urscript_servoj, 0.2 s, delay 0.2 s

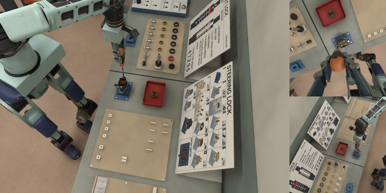R joints 30 50 89 115 -52 73 -113, 375 225 1047, 0 1 -100, 20 -98 -1, 31. Torso joints 397. Base. Camera 762 -244 1768, -24 42 -87, 87 50 0
servoj([0.5256, 0.8644, 1.5601, 2.0047, -0.9092, 1.2782, -1.9713])
rq_move(198)
set_torso([0.397])
set_base([0.000, 0.000, 0.0000])

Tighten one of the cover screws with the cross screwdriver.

servoj([0.4990, 0.6722, 1.4102, 2.0104, -0.7408, 1.1332, -1.2088])
rq_move(215)
